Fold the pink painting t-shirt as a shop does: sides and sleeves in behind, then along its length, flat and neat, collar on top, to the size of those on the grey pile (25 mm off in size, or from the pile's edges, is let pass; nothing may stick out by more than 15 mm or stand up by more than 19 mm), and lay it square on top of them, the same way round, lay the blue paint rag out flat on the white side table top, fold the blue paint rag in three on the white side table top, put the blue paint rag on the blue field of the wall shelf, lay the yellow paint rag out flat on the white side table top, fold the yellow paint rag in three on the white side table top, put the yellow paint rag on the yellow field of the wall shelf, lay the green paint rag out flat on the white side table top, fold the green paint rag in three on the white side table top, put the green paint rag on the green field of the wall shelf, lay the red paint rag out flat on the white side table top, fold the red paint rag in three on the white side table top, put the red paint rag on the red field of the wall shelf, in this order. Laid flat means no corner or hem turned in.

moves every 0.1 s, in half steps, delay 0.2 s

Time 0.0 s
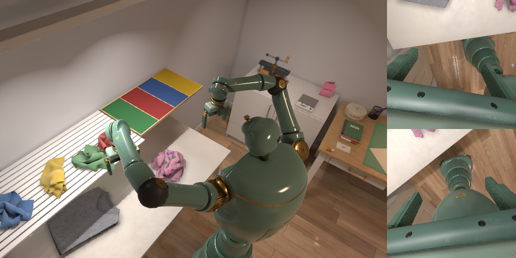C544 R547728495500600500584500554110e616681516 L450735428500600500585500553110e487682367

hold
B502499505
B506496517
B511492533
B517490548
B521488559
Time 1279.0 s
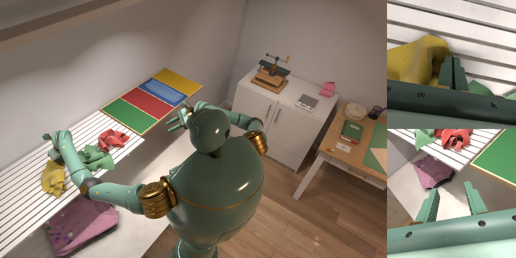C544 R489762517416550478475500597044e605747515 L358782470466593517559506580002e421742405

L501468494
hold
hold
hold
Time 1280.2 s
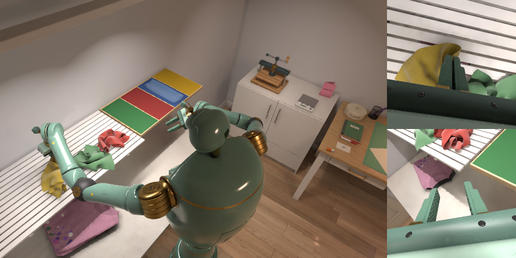C544 R489762517416550478475500597044e605747515 L355762462467593518559506581002e417736400

L501428464502498499500
L507428465501498497500
L511430465500500496500
L517432466500500496500
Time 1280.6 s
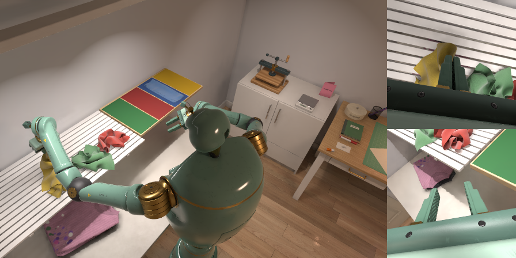C544 R489762517416550478475500597044e605747515 L354746454467593518558505581002e414731397

L517430466501500497500
L517430466502500496500e484452467
L516432464501500494500e485440453
L518438461501500494500e487440452
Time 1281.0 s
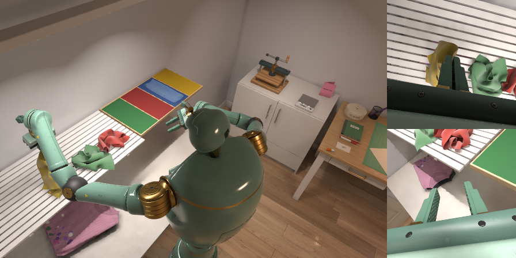C544 R489762517416550478475500597044e605747515 L358731447469593519559503581002e412725394

L524442464501502494500e492444449
Re499506498 L534450464499506494500e495446447
Re497506499 L547460459495514492500e500448439
L558472452493518488500
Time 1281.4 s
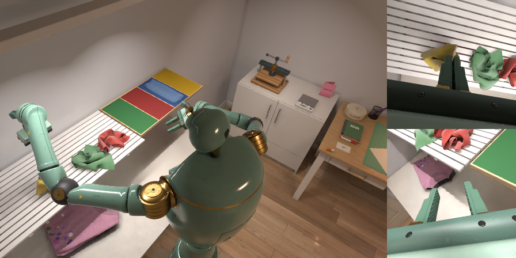C544 R489761517416550478475500597044e605747515 L363717438473594519560501580002e409709380

L562478452492520486500e508456436
L562482452490520487500
L565482453490522487500e514460444
L569484455490522487500
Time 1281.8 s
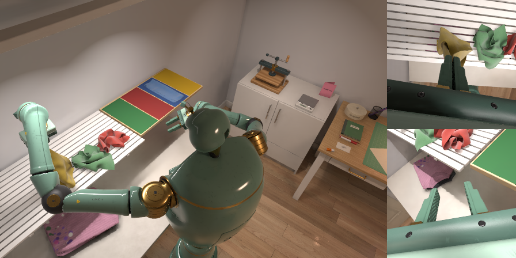C544 R489761517416550478475500597044e605747515 L374712429481597517570501572002e410703370

L568488465490518487500e516470457
L569494478491514489500
L569502497496508493500e511478476
L571508512498504497500
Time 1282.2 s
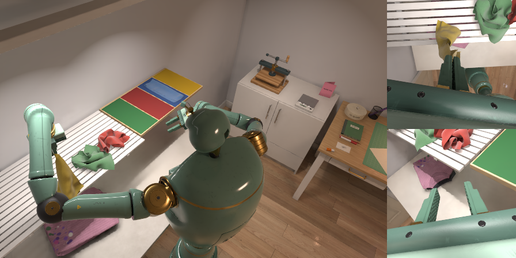C544 R489761517416550478475500597044e605747515 L390709420491599512580500560002e413695357

L571512519e506482491
L573516523
L572514526
L572512528
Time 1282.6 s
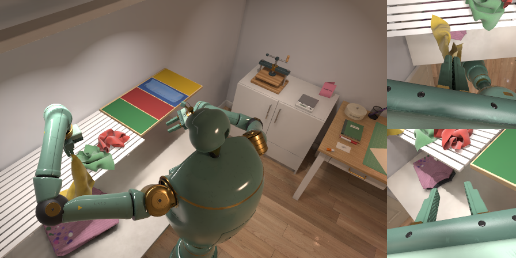C544 R489761517416550478475500597044e605747515 L403711423492599511581500559002e415692355

L575512529
L572512528
L557510523
L540506515
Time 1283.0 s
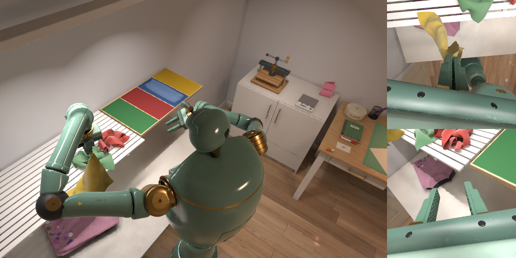C544 R489762517416550478475500597044e605747515 L421714430492599511581500559002e415688359

L520504506
hold
hold
hold
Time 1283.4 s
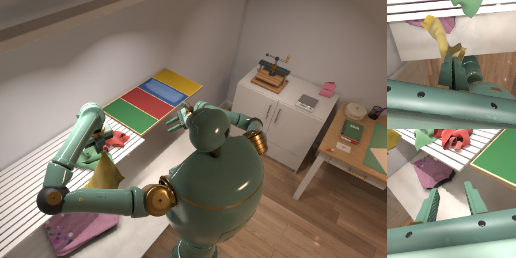C544 R489762517416550478475500597044e605747515 L426715432492599511581500559002e414687361

hold
hold
hold
hold
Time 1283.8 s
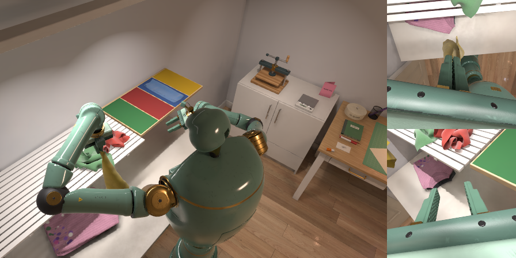C544 R489762517416550478475500597044e605747515 L426715432492599511581500559002e414687361

B500498501
B501492502
L504498502 B501485504
B502479506
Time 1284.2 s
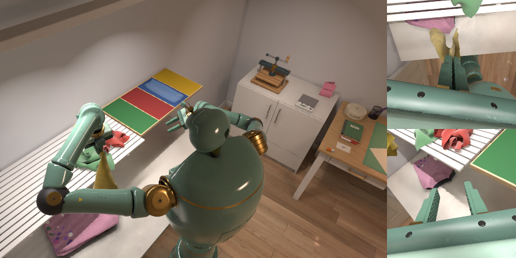C544 R489761517416550478475500597044e606747516 L427715432493599511581499559002e416687361

B503473508
B503467510
B503462511
B504458512
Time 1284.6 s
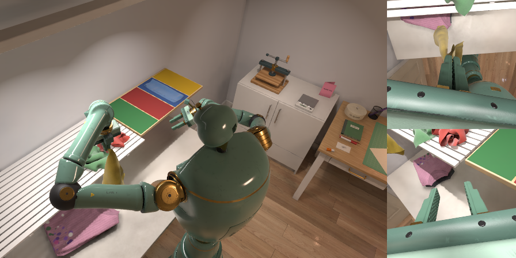C544 R496762524417550476472500596044e612747526 L435715438492599511579500561002e426687366

B505452514
B505448515
B505446516
B505445516
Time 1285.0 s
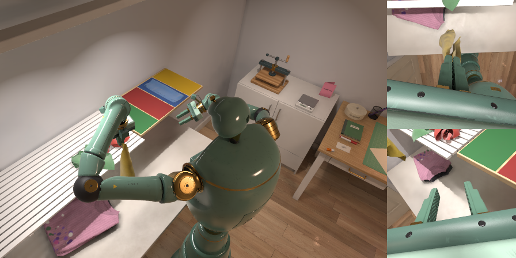C544 R504761534418550473469500595044e619747537 L447715445492599511577499564002e438687373

B506442517
B506443516
B505443516
B505445516
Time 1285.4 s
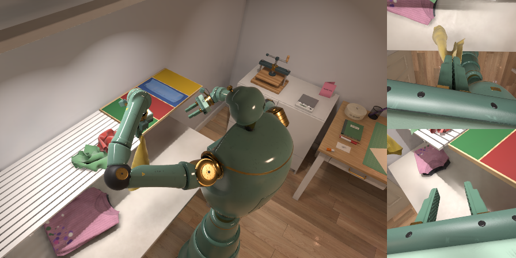C544 R517761549419550469464500593044e631747558 L464715458491599510574500568002e458687384

B506447516
B505449515
B504453513
B504458512
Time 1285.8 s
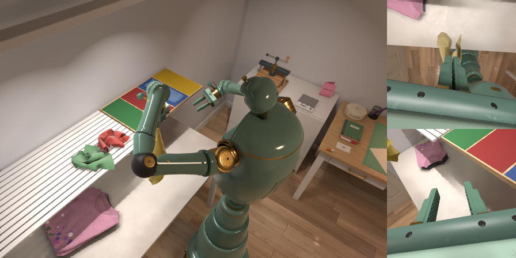C544 R528761564421550465460500591044e641747578 L480715471491599510570500571002e477687397

B504461511
B503467509
B502474508
B502480506
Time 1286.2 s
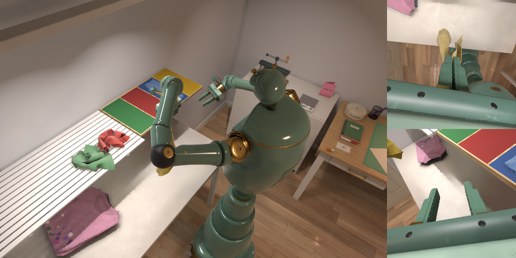C544 R536762576422550462456500590044e649747595 L491715481490599509568500573002e492687407

B501486504
B501492502
hold
hold
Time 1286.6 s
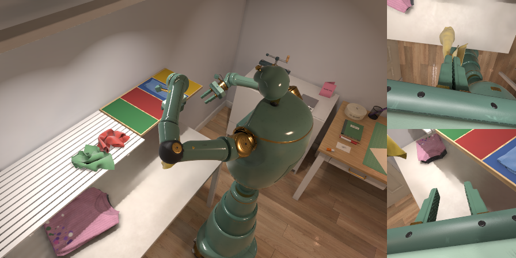C544 R539762581422550461455500589044e653747603 L496715485490599509567500574002e499687413

hold
hold
hold
hold
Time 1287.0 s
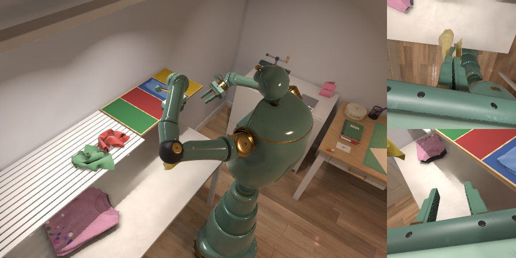C544 R539762581422550461455500589044e653747604 L495715485490599509567500575002e499687413

hold
hold
hold
hold
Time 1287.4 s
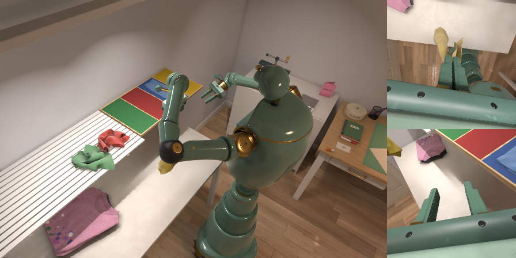C544 R539762581422550461455500589044e653747604 L496715485490599509567500575002e499687413

hold
hold
hold
hold
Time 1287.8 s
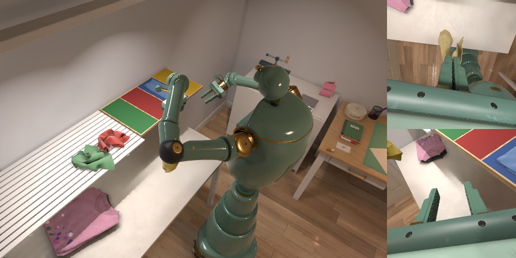C544 R539762581422550461455500589044e653747604 L496715485490599509567500574002e499687413

hold
hold
hold
hold
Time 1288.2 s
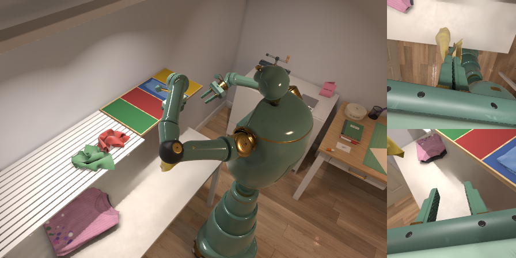C544 R539762581422550461455500589044e653747604 L496715485490599509567500574002e499687413

hold
hold
hold
hold
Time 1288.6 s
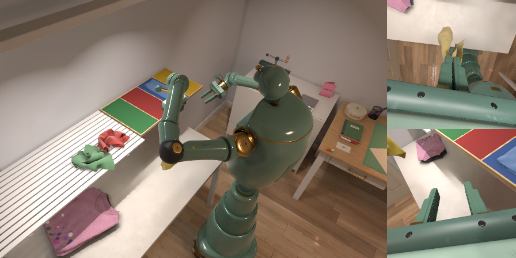C544 R539762581422550461455500589044e653747604 L496715485490599509567500574002e499687413

hold
hold
hold
hold
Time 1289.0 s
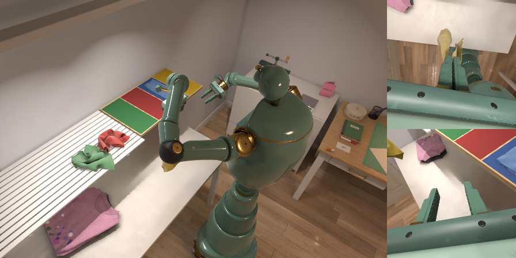C544 R539762581422550461455500589044e653747604 L496715485490599509567500574002e499687413

hold
hold
hold
hold
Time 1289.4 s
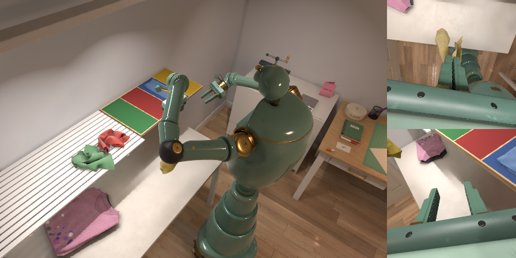C544 R539762581422550461455500589044e653747604 L496715485490599509567500574002e499687413

hold
hold
hold
hold
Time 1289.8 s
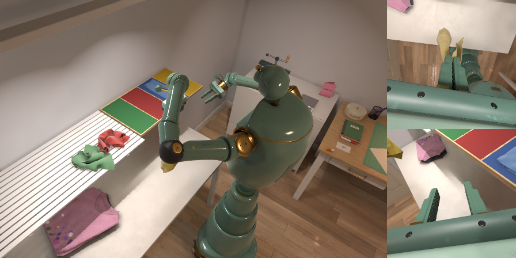C544 R539762581422550461455500589044e653747604 L496715485490599509567500574002e499687413

hold
hold
hold
hold
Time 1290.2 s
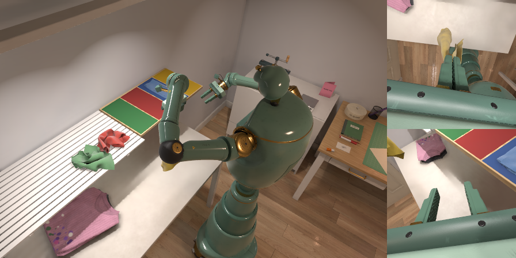C544 R539762581422550461455500589044e653747604 L496715485490599509567500574002e499687413

hold
hold
hold
hold
hold
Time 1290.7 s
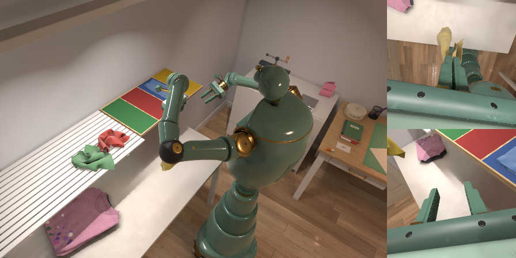C544 R539762581422550461455500589044e653747604 L496715485490599509567500574002e499687413

hold
hold
hold
hold
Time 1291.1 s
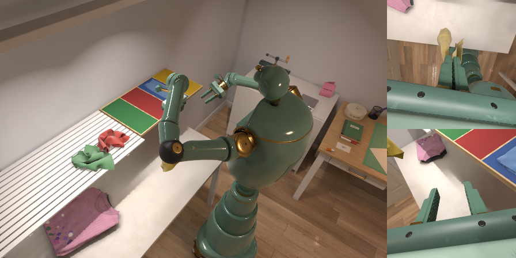C544 R539762581422550461455500589044e653747604 L496715485490599509567500574002e499687413

hold
hold
hold
hold
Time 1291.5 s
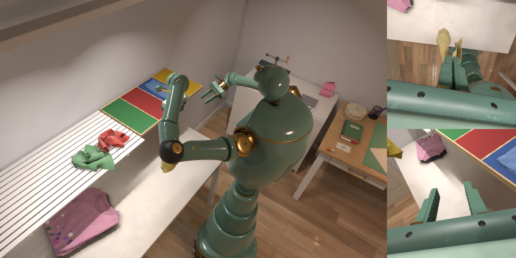C544 R539762581422550461455500589044e653747604 L496715485490599509567500574002e499687413

hold
hold
hold
hold
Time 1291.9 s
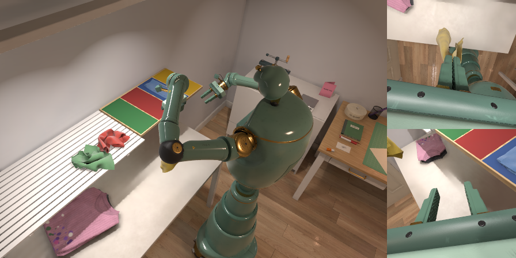C544 R539762581422550461455500589044e653747604 L496715485490599509567500574002e499687413

hold
hold
hold
hold
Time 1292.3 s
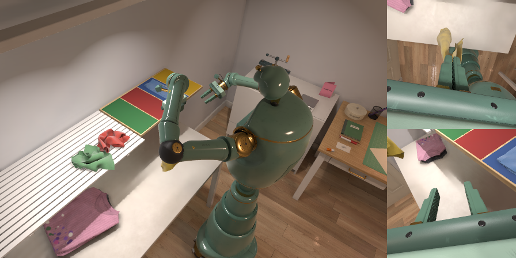C544 R539762581422550461455500589044e653747604 L496715485490599509567500574002e499687413

R499500491498496501500 L504498502500504500500
R497500483497490502503 L508498505501508502500
R493502474495484503500 L511498510503512501500
R489502464493478504495 L514498515503516501500
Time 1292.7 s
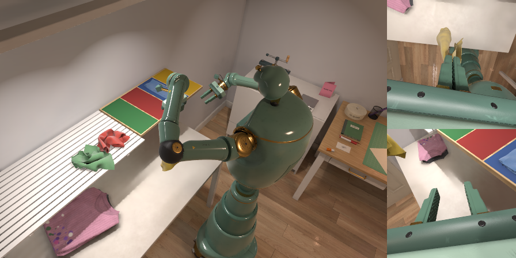C544 R539762580423549459453500588044e653747604 L496715486490599509568500573002e499687413

R487502461492476505500 L513496518503518501500
R486500459492476505496 L513496518503518501500
R487500461492474505500 L515496517503518501500
R488500462493476507500 L517496516503518501500
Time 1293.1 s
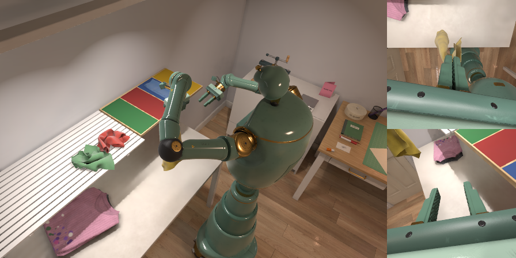C544 R536762572429544444439503579041e647750602 L499714489491599512577499564002e498687415

R490502461493476507500 L514496515503520501500
R491502459492476505500 L514496515503520501500
R489502460492476505500 L515496517503518501500
R490502461493476504497 L515496517504518502500
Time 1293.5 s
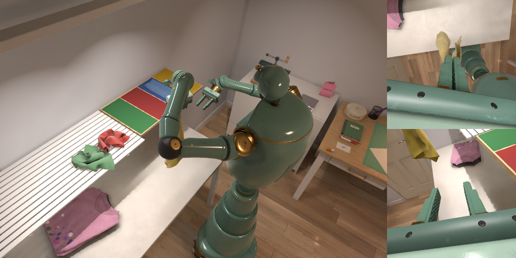C544 R534763564440537429425504566041e639754600 L502714492492598515585499553002e497686417

R490502461493476504507 L515494517504520502500
R490500461492476505500 L515496517503520501500
R490500461492476505500 L515496517503518501500
R490500461492476505500 L515496517503518501500
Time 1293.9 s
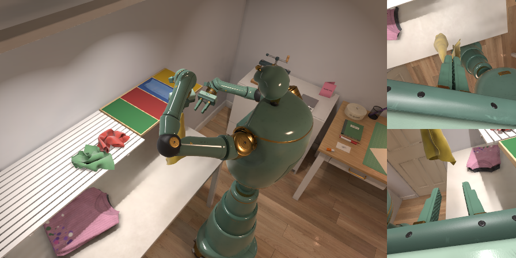C544 R531763555452530417414505551038e630756596 L505713496493598519592499540002e497686420

R488502462493476504500 L517496516503518501500
R491502463493476504497 L517494516503518501500
R491500463493476507507 L515494517503518501500
R491500463492476505500 L514496515503518501500
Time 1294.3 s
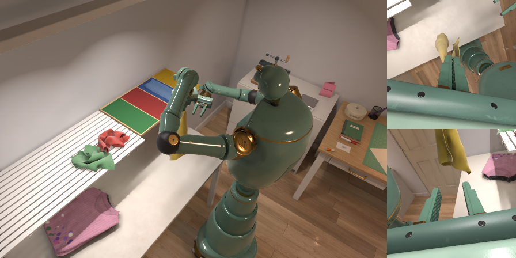C544 R529763547468523408406504534036e620757592 L508712500495598521596499527002e496686423

R491500463493476504500 L514498515502520503500
R492502465494478506500e450500461 L514496515504518502500
R495502473493482504500 L512496511503514501500
R496502482497488502503 L509498506500510500500
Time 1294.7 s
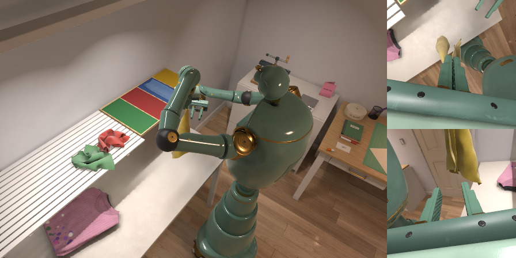C544 R527764539485517403401501516035e609756586 L511711503497597523599500513002e495686426

R498502489498494501500e484502486 L505498504500506500500
R501500497500498500496
hold
hold
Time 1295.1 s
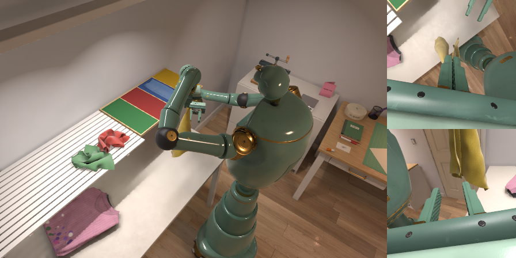C544 R526764536492514401400500508034e602756580 L512711505499597524600500507002e494686428

L502500499
hold
hold
hold
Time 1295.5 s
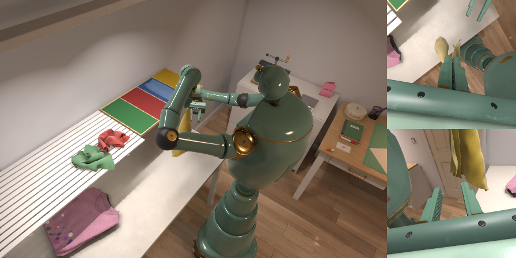C544 R526764536492514401400500508034e602756580 L512711505498597524600500507002e494686428

hold
hold
hold
R501500502 L503498501
